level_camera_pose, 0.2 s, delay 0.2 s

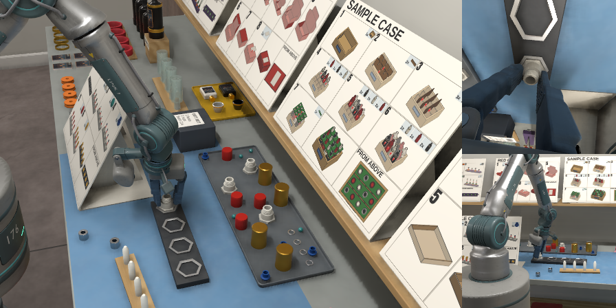R -158 842 1091, -3 96 27, -100 -1 -9, 29. Base. Camera 881, 1 54 84, 100 -2 0
R461710523497596527400499491029 B500500500

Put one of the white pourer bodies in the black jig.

R460711523496596528400499491044
